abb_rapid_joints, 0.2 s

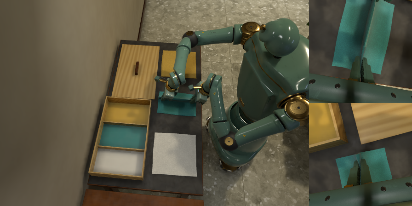R joints 93 21 -82 88 98 -112 121, 610 -102 848, 29 -11 -95, -34 -94 0, 5. L joints 75 7 -72 113 93 -133 118, 457 -46 849, 36 -13 -93, -34 -94 0, 4. Torso joints 212. Base. Camera 816 563 1958, -12 -50 -86, -97 23 0
T_ROB_R: MoveAbsJ [92.7,21.5,-81.7,88.0,97.9,-112.4,121.1], vmax, fine, tool0;
T_ROB_R: g_MoveTo 4.5;
T_ROB_L: MoveAbsJ [74.9,7.2,-72.2,112.6,93.3,-133.1,118.2], vmax, fine, tool0;
T_ROB_L: g_MoveTo 4.4;
Set_torso [211.8];
Set_base [0.0,0.0,0.0];

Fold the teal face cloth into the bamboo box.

T_ROB_R: MoveAbsJ [95.0,21.5,-81.5,88.4,101.0,-114.4,122.3], vmax, fine, tool0;
T_ROB_R: g_MoveTo 2.3;
T_ROB_L: MoveAbsJ [78.0,6.8,-71.7,112.6,98.4,-135.2,121.0], vmax, fine, tool0;
T_ROB_L: g_MoveTo 1.5;
